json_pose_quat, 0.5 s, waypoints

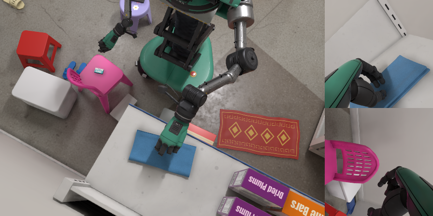R 309 -399 578, 21 -76 -61, 96 26 -1, 34, tips 15 13 125, 15 80 126, 7 43 74, -10 40 66, -21 39 60. L 759 237 1154, 38 -1 -92, -92 3 -38, 11, tips 15 -35 125, 24 -60 125, 6 -60 126, -10 -40 66, -22 -39 59. Camera 909 293 2189, -25 -11 -96, -47 88 2
{"right": {"position": [0.309, -0.399, 0.578], "rotation": [0.348, 0.544, 0.715, -0.269], "gripper": 0.034, "thumb": [0.015, 0.013, 0.125], "index": [0.015, 0.080, 0.126], "middle": [0.007, 0.043, 0.074], "ring": [-0.010, 0.040, 0.066], "little": [-0.021, 0.039, 0.060]}, "left": {"position": [0.759, 0.237, 1.154], "rotation": [0.137, -0.681, 0.705, -0.140], "gripper": 0.011, "thumb": [0.015, -0.035, 0.125], "index": [0.024, -0.060, 0.125], "middle": [0.006, -0.060, 0.126], "ring": [-0.010, -0.040, 0.066], "little": [-0.022, -0.039, 0.059]}}

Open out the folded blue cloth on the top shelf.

{"right": {"index": [0.015, 0.081, 0.126]}, "left": {"position": [0.718, 0.233, 1.152], "rotation": [0.133, -0.671, 0.716, -0.137], "gripper": 0.015, "thumb": [0.015, -0.031, 0.125], "index": [0.024, -0.060, 0.126], "ring": [-0.011, -0.040, 0.066], "little": [-0.021, -0.039, 0.060]}}
